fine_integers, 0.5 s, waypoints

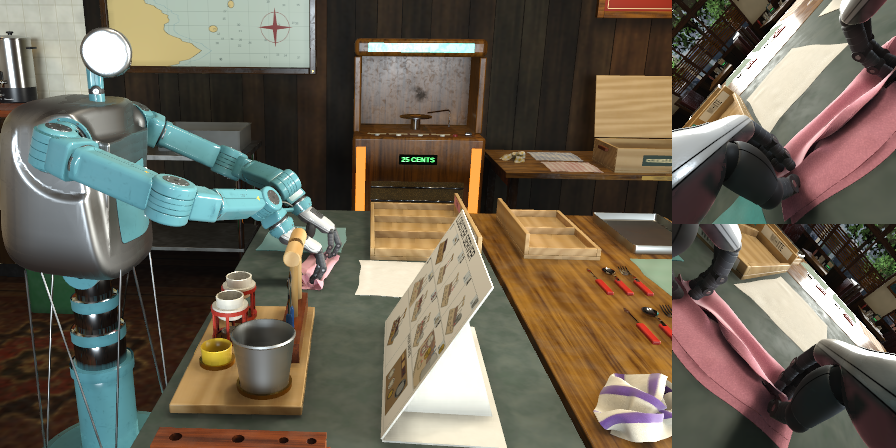R 599 -89 15, -1 -2 -100, 100 0 -1, 10, tips 16 36 123, 21 59 124, 4 62 124. L 623 87 14, 1 2 -100, -99 15 -1, 10, tips 16 -37 122, 21 -56 124, 4 -68 124. Base. Camera 747 -1573 601, -5 96 -28, 100 5 1
59929,-8854,1454,22206,22109,-250,966,1560,3590,12251,2094,5936,12428,386,6175,12417,62311,8745,1448,-20392,23678,98,1032,1636,-3675,12167,2079,-5640,12359,415,-6774,12385,0,0,0

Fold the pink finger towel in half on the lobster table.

59402,-8941,790,22230,22147,-415,3536,1461,1700,12511,2092,7542,12649,405,7662,12668,61913,8876,1026,-20453,23708,214,3338,1464,-1851,12514,2123,-7230,12656,415,-7749,12559,0,1,0
